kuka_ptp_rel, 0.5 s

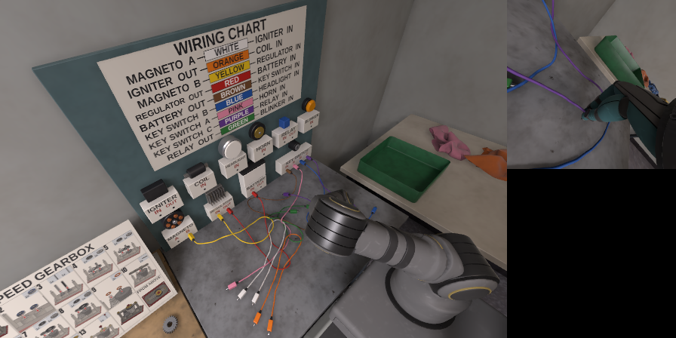R joints -50 62 -57 131 -132 -15 -130, 362 -148 30, 0 0 -100, 7 -100 0, 0, tips 13 36 106, 14 44 106, 5 38 53. Torso joints 595. Base. Camera 125 401 800, 60 -40 -69, -62 -78 -8

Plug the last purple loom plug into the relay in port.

SET_thumb({thumb_x -1.0, thumb_y -15.1, thumb_z 5.0})
SET_index({index_x -2.6, index_y 13.5, index_z 6.3})
SET_middle({middle_x 0.0, middle_y -1.0, middle_z 4.1})
